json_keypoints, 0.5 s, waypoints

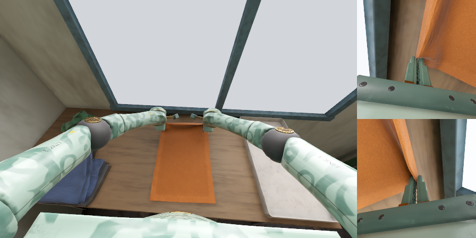R 619 -132 835, 50 0 -87, 87 -1 50, 5. L 618 123 833, 50 0 -86, -86 1 -50, 3. Base. Head 3 50. Camera 111 4 1480, 64 3 -77, 5 -100 0
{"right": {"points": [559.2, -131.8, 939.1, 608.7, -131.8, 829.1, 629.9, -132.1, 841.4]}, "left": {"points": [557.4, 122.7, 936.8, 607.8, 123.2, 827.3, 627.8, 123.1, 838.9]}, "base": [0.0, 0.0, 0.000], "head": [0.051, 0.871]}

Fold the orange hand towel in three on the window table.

{"right": {"points": [544.6, -131.9, 941.5, 595.8, -132.1, 832.5, 613.1, -132.4, 842.5]}, "left": {"points": [541.6, 122.2, 941.2, 593.5, 122.7, 832.5, 610.8, 122.6, 842.6]}, "base": [0.2, 0.0, 0.000]}
